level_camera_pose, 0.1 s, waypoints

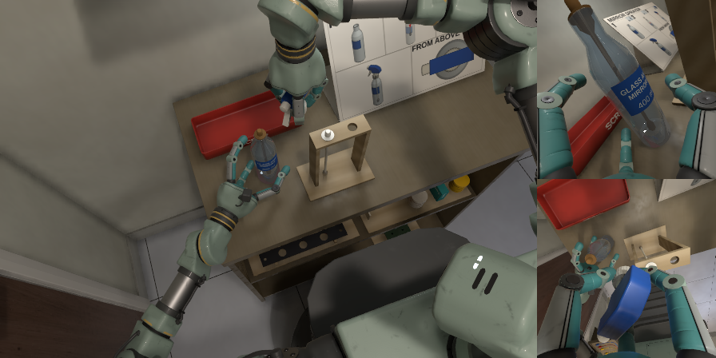R -5 598 421, -1 100 0, 87 1 -49, 27, tips 0 -25 146, 19 10 146, -16 10 145. L -102 796 418, 48 0 88, 88 0 -48, 120, tips 0 67 146, 59 -35 146, -59 -35 146. Base. Camera 883, -9 90 42, 99 10 0
R499649355499600500587501451027t500500500i500500500m500500500 L474699355548500588588500452120t500500500i500500500m500500500 B500500500

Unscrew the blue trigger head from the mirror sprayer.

R516649357500600500587500451012t500529483i467478474m530480477 L474699355548500588588500452116t500499500i499502500m501502500
